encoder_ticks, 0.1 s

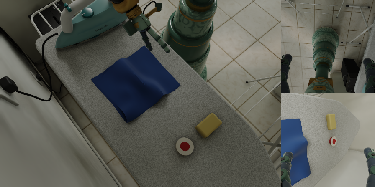R joints 74 141 -104 127 -40 22 122, 180 -424 1064, 77 11 -63, 64 -6 76, 83, tips 0 -50 96, 0 49 97. L joints 110 13 -78 88 -73 106 -11, 357 -25 1233, 0 0 -100, 0 -100 0, 83, tips 0 50 96, 0 -49 97. Torso joints 476. Camera 383 -651 1533, -27 23 -94, 63 77 1
2894,3656,864,3494,1592,2295,3434,83,0,-50,96,0,49,97,3298,2201,1161,3050,1222,3256,1923,83,0,50,96,0,-49,97,476

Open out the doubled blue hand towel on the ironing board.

2882,3670,844,3475,1435,2371,3539,83,0,-49,96,0,49,97,3298,2201,1161,3051,1222,3256,1924,83,0,50,96,0,-49,97,477
